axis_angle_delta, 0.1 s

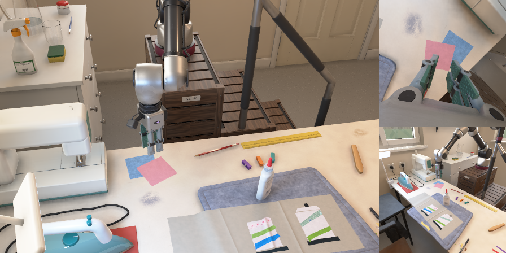R 432 519 109, 0 0 -100, 34 -94 0, 30. Camera 501 1416 911, -16 -76 -63, -98 19 2

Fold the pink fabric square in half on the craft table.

position: -1.5 3.6 -2.3; rotation: 0.14 0.02 0.99 4.5
